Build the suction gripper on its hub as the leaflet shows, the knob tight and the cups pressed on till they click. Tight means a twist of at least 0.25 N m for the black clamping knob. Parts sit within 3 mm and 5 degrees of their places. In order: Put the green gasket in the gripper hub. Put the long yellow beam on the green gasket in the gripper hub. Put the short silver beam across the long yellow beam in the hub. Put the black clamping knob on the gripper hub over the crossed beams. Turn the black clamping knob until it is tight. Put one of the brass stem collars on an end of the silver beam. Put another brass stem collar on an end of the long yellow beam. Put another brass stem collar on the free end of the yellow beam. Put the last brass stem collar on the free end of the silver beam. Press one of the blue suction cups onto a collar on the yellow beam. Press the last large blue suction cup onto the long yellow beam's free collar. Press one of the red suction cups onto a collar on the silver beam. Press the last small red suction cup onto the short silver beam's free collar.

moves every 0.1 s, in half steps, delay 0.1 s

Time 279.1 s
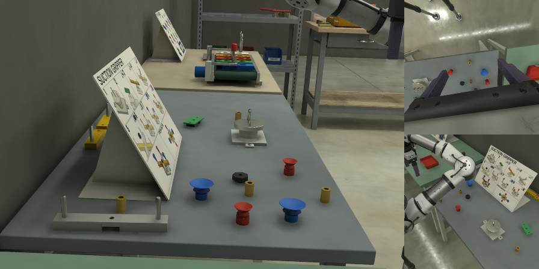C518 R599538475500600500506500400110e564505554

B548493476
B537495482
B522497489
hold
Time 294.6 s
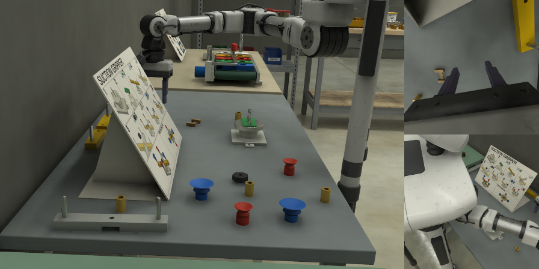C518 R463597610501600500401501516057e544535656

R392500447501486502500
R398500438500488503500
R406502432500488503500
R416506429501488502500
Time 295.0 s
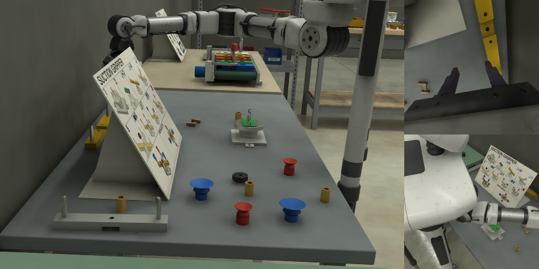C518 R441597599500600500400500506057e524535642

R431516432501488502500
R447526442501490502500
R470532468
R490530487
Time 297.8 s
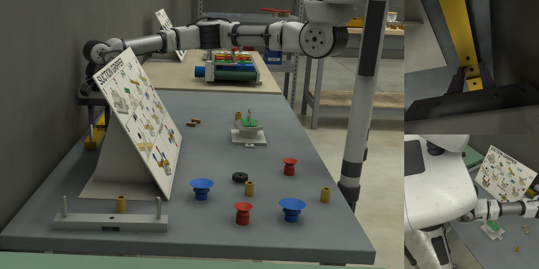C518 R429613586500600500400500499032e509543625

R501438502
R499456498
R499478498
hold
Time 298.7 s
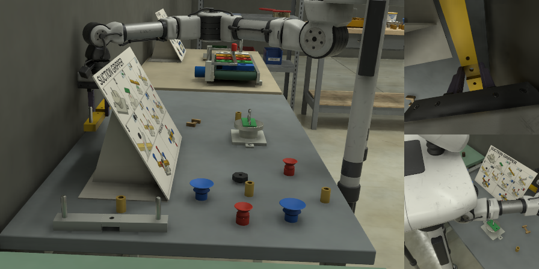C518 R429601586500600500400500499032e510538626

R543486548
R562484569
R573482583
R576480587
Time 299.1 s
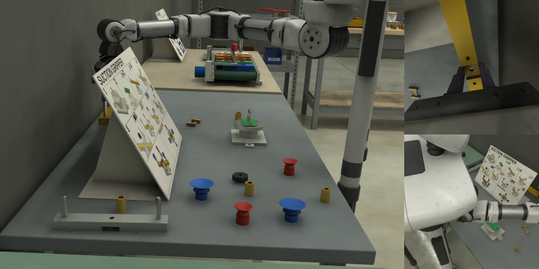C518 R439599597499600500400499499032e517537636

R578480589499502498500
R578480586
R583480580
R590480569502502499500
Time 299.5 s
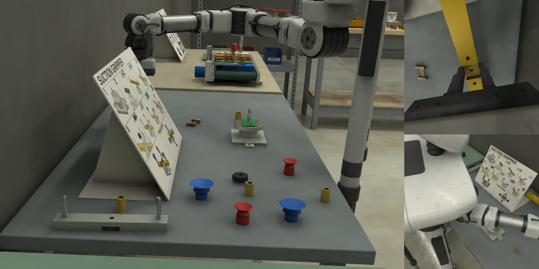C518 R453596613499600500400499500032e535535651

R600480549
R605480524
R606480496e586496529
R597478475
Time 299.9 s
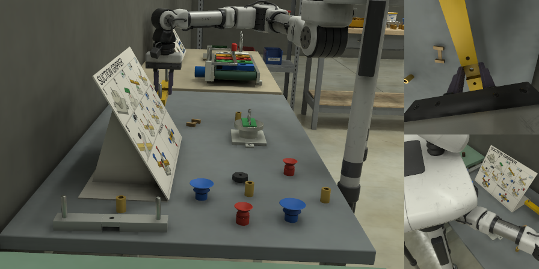C518 R475592624499600501400499501032e555532661

R572484469
R546490474
R522496486
hold
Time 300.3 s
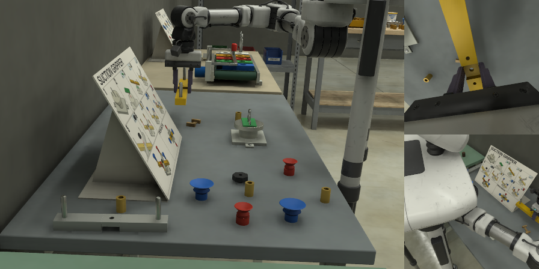C518 R488590619500600500400500501032e566531664

hold
hold
B498502500
B493507500
B487515500
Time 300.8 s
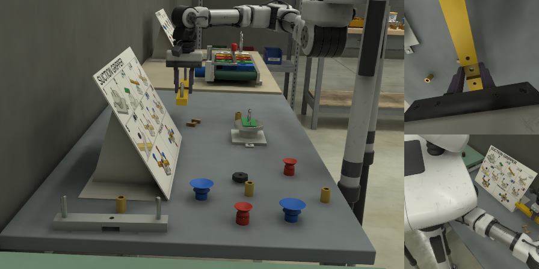C518 R489590618500600500400500501032e567531664

B481522500
B475529500
B471535499
B468538499
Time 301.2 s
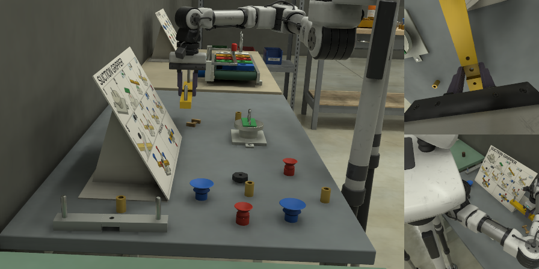C518 R493590608500600500400500501032e571531653

B466540499
B466540499
B468539499
B471535500
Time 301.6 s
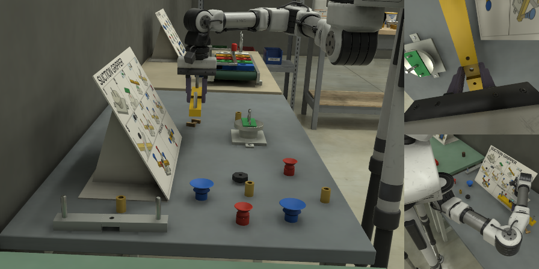C518 R500590587500600500400500501032e578531633

B474530500
B479524499
B486517499
B493509500
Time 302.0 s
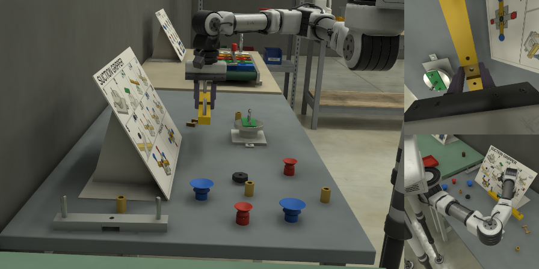C518 R506590571500600500400500501032e584531617

hold
hold
hold
hold
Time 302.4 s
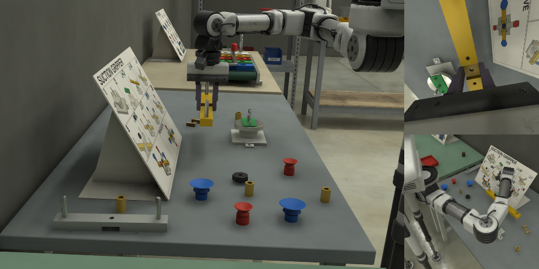C518 R507590569500600500400500502032e585531614

hold
R511494504
R524492511
R543486522
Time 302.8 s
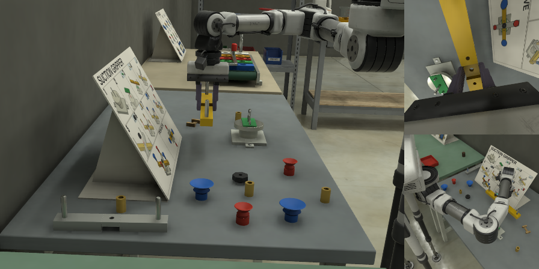C518 R507590569500600500400500502032e585531614

R560482531
R575480538500502500500
R584480539
R584480539
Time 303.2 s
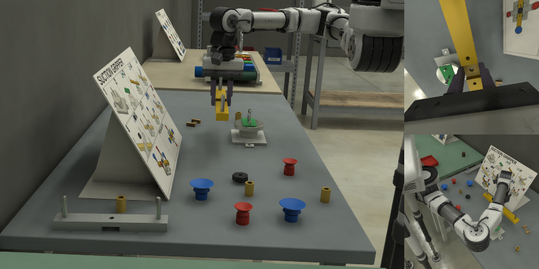C518 R517587574500600500400500501032e600530615

R578486538
R566498532
R551512523
R528520513
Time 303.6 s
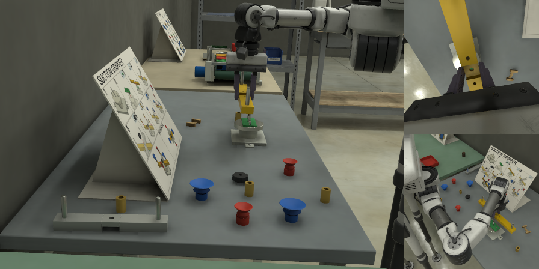C518 R535585582499600500400499502032e620530614

R509520505
R501512502
hold
hold
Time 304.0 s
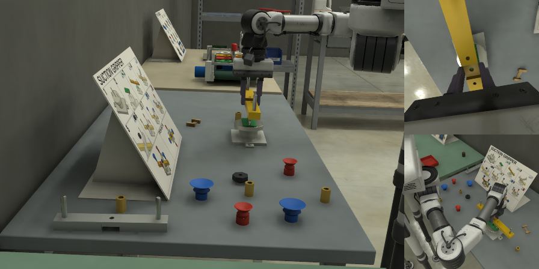C518 R539589584500600500400500502032e624533613

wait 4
R498496501
hold
R500496500
hold
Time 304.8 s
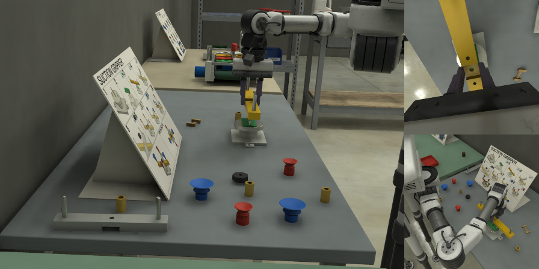C518 R539589584500600500400500502032e624533613

hold
R500500500500502500500
R500506500
R500506500
R500504500
R500504500
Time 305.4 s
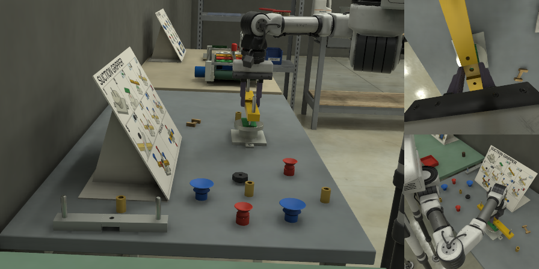C518 R539590585500600500400500503032e624533613

R502506499
R502508499
R500512500
R498520501
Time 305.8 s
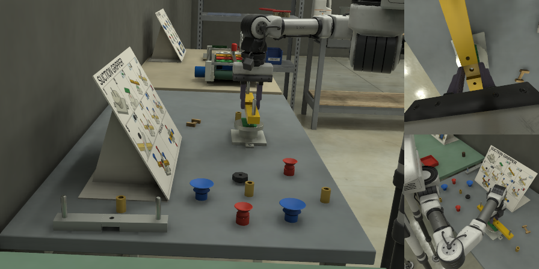C518 R539592584500600500400500503032e624534613

R498526501
R500526500
R502522499
R502516499
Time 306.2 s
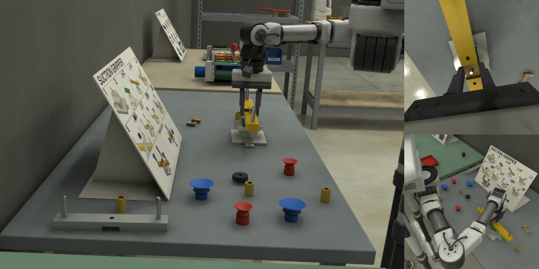C518 R539598585500600500400500503032e624537613

R502510499
hold
hold
hold
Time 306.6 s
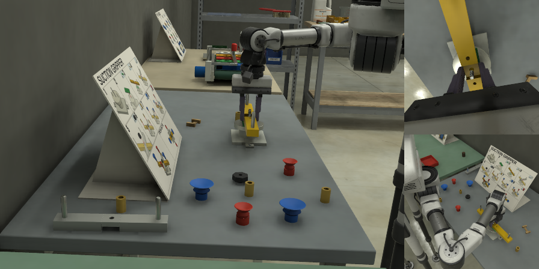C518 R539601584500600500400500503032e624538613

R500500500500500500522
R500498500
hold
hold
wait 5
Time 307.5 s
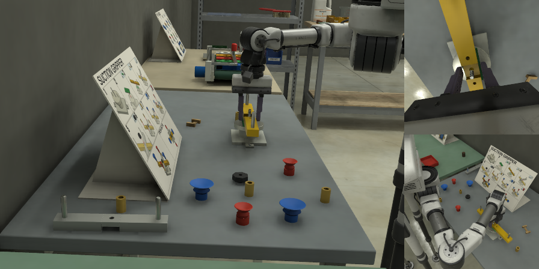C518 R539601584500600500400500503047e624538613

hold
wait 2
R500488500
R499470498e498494501
R494448492500502500500
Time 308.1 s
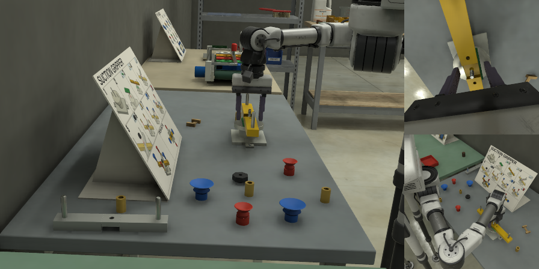C518 R539600584500600500400500503054e624538613

R487434480500506500500
R477436457500514500500
R466448438501520502500
R461464421503526500500
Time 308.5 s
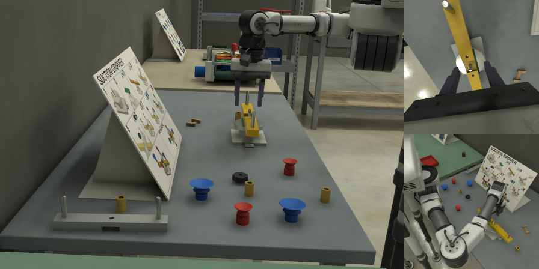C518 R536587580500600500400500508054e620532614

R456478412503528500500
R454488406501530502500
R452494403501530502500
R451498401501532502500
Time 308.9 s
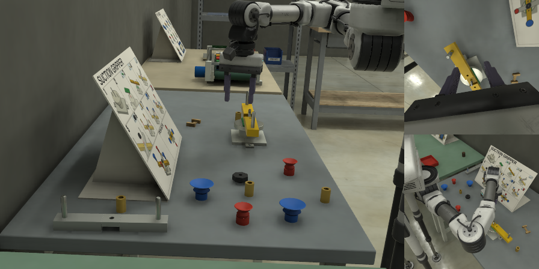C518 R527582562499600503404499528054e600525615

R448500401500532503500
R449500400500532503500
R451498399501532504500
R451500399502532503500
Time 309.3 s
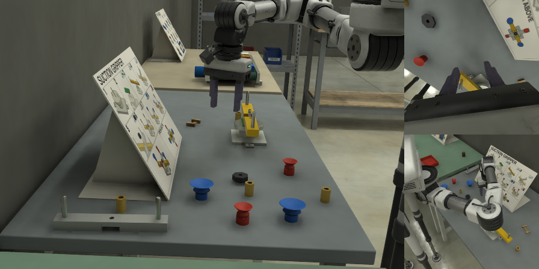C518 R517582541499600504413497549054e574520609

R451504399501532502500
R451508401500532503500
R451508401501532504500
R451508401501532504500
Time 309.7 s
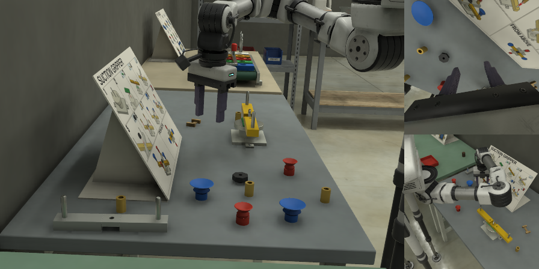C518 R506582520499600505427495568054e550516596

R451508399501530504500
R452512397501530504500
R452514397501532504500
R451514399501532504500
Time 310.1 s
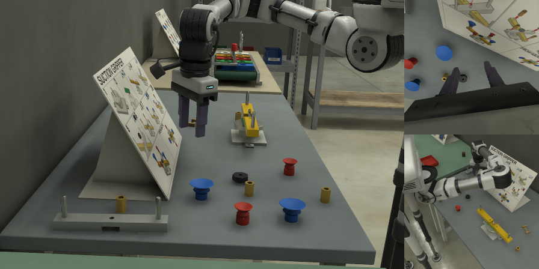C518 R496584498498600507444493583054e532515577

R451514399500532503500e445520404
R449514400500530503500
R449514400499530506500
R448514401501532507500
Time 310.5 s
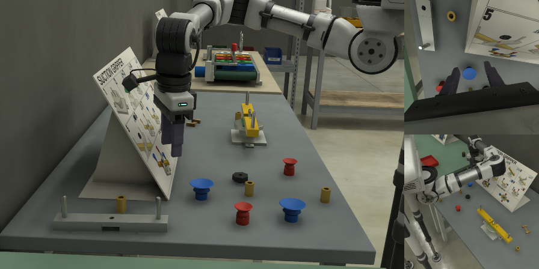C518 R486588477498600508465491593054e519518556

R451516401501530504500
R454522409501528504500
R459528418501526504500
R467540439500520503500
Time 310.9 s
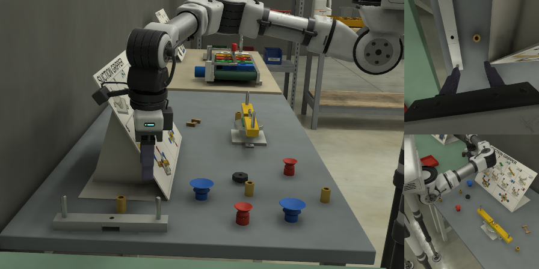C518 R476591456497599510486489599054e513522533

R479552460500512503500
R489550483
R498538497498502501500
R500520503
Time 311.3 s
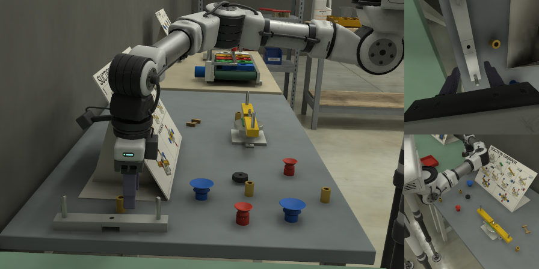C518 R471601447496599511497489599054e512528521

hold
hold
R500500500
R500502500
R498510501
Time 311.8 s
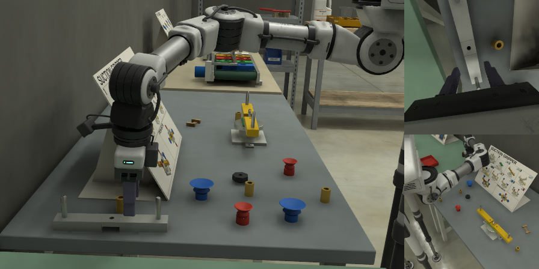C518 R471603447496599510497490599054e512529521

R495522504
R494534505500502500500
R495542504
R498540501
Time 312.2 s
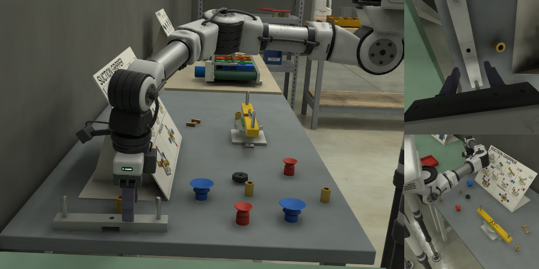C518 R471606447496599510497489599054e512531521

R498532501501500502460
R498518501500500503460
R500508500500500500460
hold
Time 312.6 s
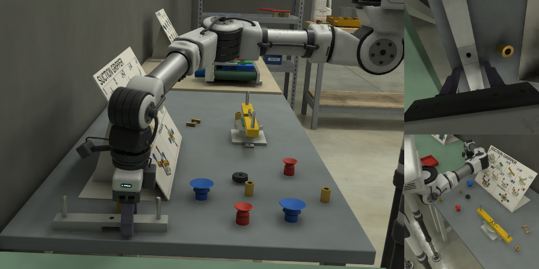C518 R470614448495599511498489599054e512535521

R500500500500500500460
R500500500500500500464
hold
hold
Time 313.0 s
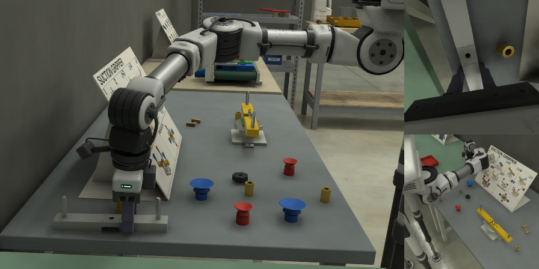C518 R470614448496599511498489599033e512535521

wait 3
R503488500
R503472500
R500450500
R497436500498500501500
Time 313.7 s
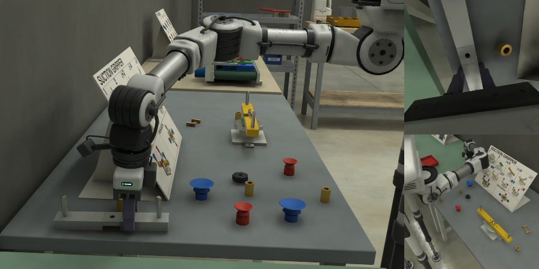C518 R470612448496599511498489599032e512534521

R499440498
R502458499
R500478500
hold
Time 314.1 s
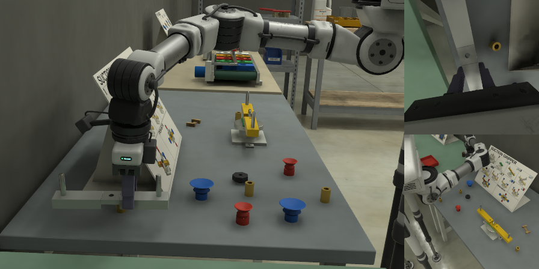C518 R470602448496599510498490599032e512528522

hold
hold
R507484502
R518468506
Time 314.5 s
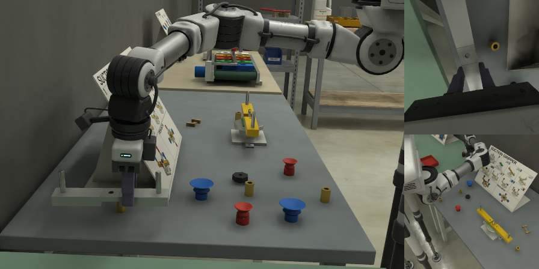C518 R470600448496599510498489599032e512528522

R533442510
R548422513498500501500
R556406517
R559402520
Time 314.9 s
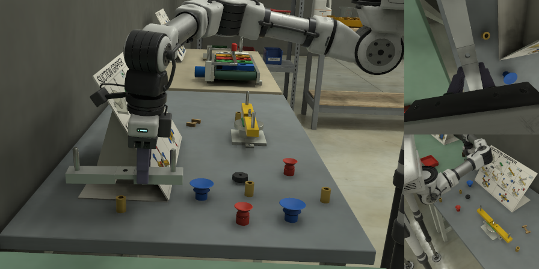C518 R478588450495599510498490599032e513521527

R560408534
R561420551498502501500
R561436571
R560454585
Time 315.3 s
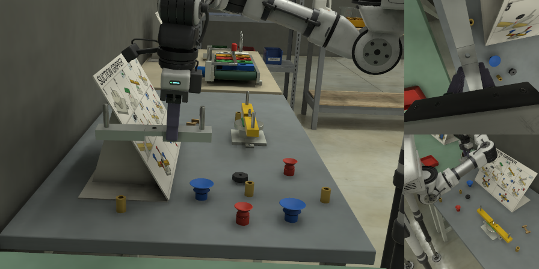C518 R489572457495599509499491600032e517509538

R554476598499500498500e530504606
R549492601e529532612
R544500605497502500500e540530609
R544504605
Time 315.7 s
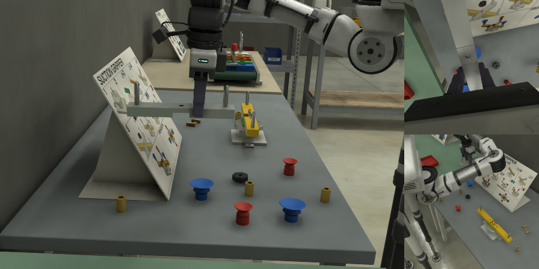C518 R502566479495600507499492600032e524508560

R547506608
R547508608498500501500
R547508608497502500500
R547506608
